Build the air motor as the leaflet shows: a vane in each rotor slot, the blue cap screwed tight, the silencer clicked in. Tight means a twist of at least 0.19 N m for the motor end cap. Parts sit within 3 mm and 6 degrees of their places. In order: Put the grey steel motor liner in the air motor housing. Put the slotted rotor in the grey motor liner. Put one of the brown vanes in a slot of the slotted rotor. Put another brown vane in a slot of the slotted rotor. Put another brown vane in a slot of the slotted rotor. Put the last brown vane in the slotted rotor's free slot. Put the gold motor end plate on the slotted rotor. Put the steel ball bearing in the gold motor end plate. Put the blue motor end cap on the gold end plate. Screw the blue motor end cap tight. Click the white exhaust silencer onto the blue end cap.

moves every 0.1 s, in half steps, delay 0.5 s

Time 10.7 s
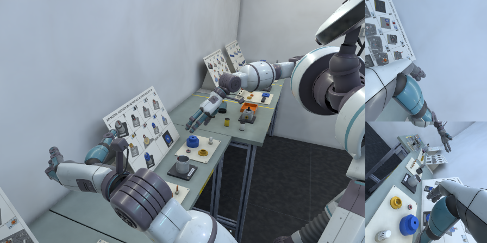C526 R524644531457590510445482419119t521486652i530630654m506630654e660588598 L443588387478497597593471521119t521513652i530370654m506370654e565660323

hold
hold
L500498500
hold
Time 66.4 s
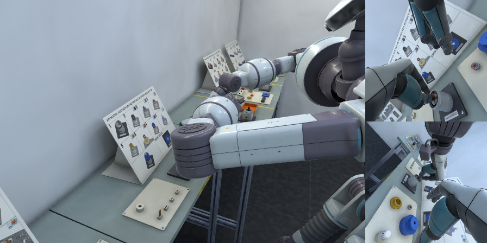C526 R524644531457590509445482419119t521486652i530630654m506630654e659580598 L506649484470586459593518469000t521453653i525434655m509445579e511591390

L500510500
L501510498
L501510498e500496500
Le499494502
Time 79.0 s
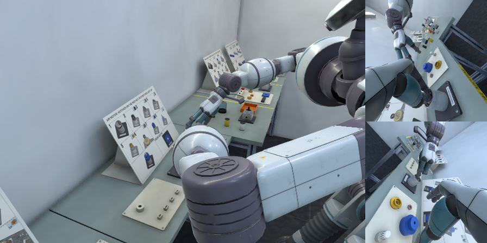C526 R524644531457590509445482419119t521486652i530630654m506630654e659580598 L509654478458586531468518407000t521451653i525433655m509445579e517577330

Ri494500500m501443481
Ri493500499m502434457
Ri495500499m502451443
Rm502480459
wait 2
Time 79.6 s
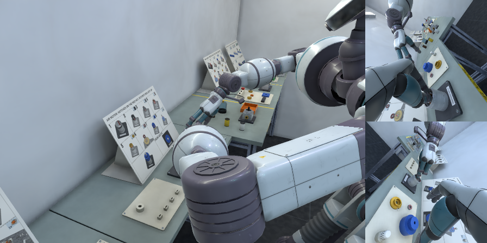C526 R524644531457590509445482419119t521486652i529630654m506625655e659580598 L508654478458586531468518407000t521451653i525433655m509445579e517576330

hold
hold
hold
hold
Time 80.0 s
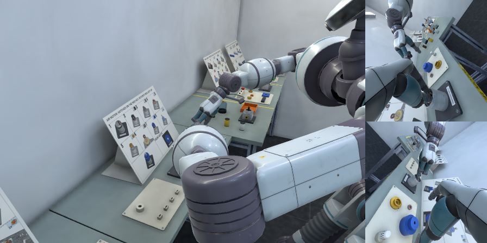C526 R524644531457590509445482419086t521486652i522629653m508557604e659580598 L508654478458586531468518407000t521451653i525433655m509445579e517576330

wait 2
R502496492495508495500t500501500i500493502 Lt502494499m500499500
R502494484489518489500t500504501i500488502 Lt501498499i501503499
R504498472480528482500t500507501i500486501 Lt500500499i500499500m500501500
R506508464475536478500t500509501i500488500 Lt500500499m500501500
R507522460476542475500t500510500i500490500 Lt500501500i500499500
R507530460477544473500t499511500i499490499 Li500499500
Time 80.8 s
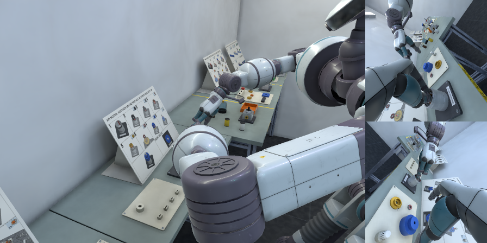C526 R524644531457590509444482419085t521486652i522629653m508554593e659580598 L508654478458586531468518407000t521451653i525433655m509445579e517576330

R507544460479544471500t500511500i500490493 Lt500502500i499498500
R506556462483542472500t500511500i501490488 Lt500506500i499494500m500500503
R504564470488534478500t501509498i503491484 Li499494500m500501507
R504566478492524483500t501510491i503491488e406436503 Lm500501505
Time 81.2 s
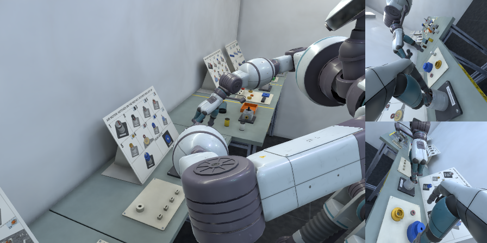C526 R525644525470595504428480433069t522494653i522613654m508554593e655580599 L508654478458586531468518407000t521452653i525431655m509445579e517576330

R503558488494512490500t502511484i501496494e428458498 L500500500m500503505
R502544494t502510483i501496498 Lt501503501m500502505
R500522500500502500500t501509489i500496500 Lt501504501
Rt500504495i500497500 L500498500
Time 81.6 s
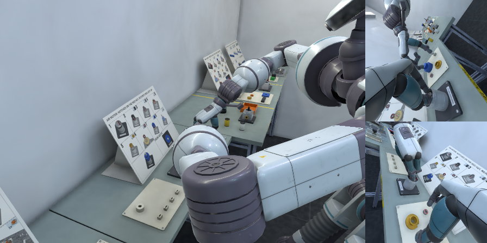C526 R528655516492600495407491465046t522509653i523597644m508554593e641572602 L508654478458586531468518407000t521456653i524427655m509445581e517576330

L500482500m500499502
Rt500501499 L499464498t501503500
L492454485499496498500t500501500m500499502
Ri500499499 L482454468499494498500t500499500m500499502
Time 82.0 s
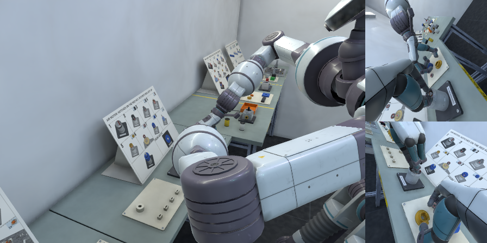C526 R529666513498600492404496472028t524523636i525590635m508554593e625562602 L508654479458586531468518407001t521458653i524424655m509448588e517576330

Rt500502500i500497499m500500498 L466460445499490498500
Rt500501501i500499500m500500499 L455468425499486498500m499499501
Rt500501500i500499500 L447478415499482498500
Rt500501500i500501500m500500501 L446486410499482496500
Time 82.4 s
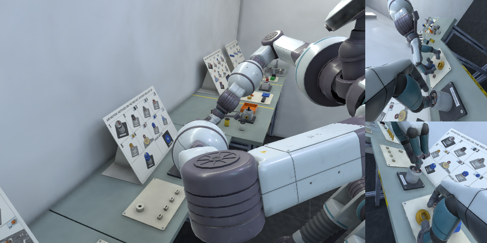C526 R529667513498600492404496473024t524527633i525588636m508554593e624562602 L508649478458586531469518407005t521461653i524424655m509447591e517573330

Ri500501500 L446494410499482496500
R500500500 L444496412499482498500
L446504412499482498500
L447510415498482499500e539490449
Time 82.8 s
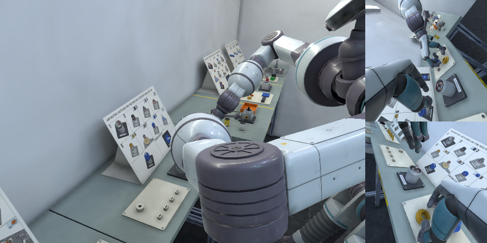C526 R529667514498600492404496473021t524528633i525586635m508554592e624562602 L502642468458587527475518405004t522460653i524424655m509446592e521564320

L453516422498484499500
L460520435498488499500
L471524455500490500500
L483524472
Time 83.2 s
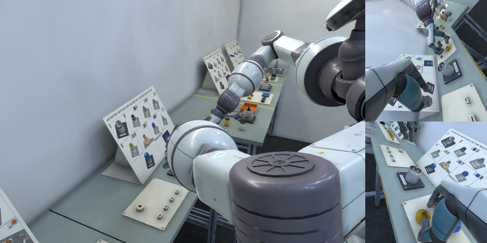C526 R529667513498600492404496473021t524529633i525587635m508554593e624562602 L490640448457588521489518402004t522460653i524424655m508446593e530559306

L491518487
L497504497
hold
hold
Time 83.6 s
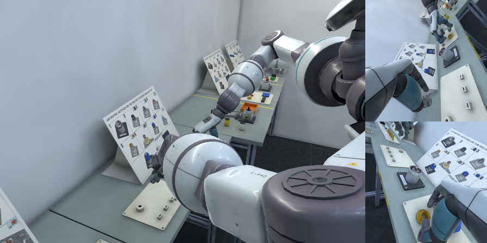C526 R529667513498600492404496473021t524529633i525587635m508554593e624562602 L479643430455588515500517402004t522460653i524424655m508446593e537558297

hold
hold
R500504500
R501510498
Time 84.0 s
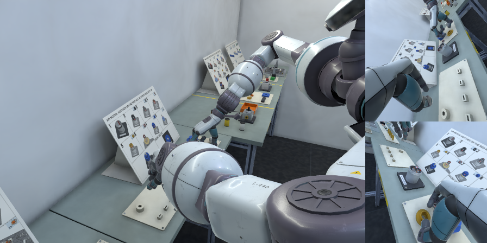C526 R529667513498600492404496473021t524529633i525587635m508554593e624562602 L478646428455588515502518402004t522460653i524424655m508446593e539560296

R499512498
R499510498498500501500
R501512498
R500512500
R500510500
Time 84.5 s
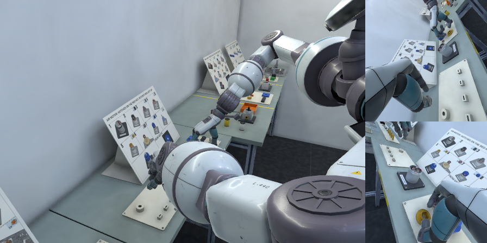C526 R529667513498600492404496473021t524529633i525587635m508554593e624562602 L478646428455588515502518402004t522460653i524424655m508446593e539560295

R500510500
hold
R500500500
hold
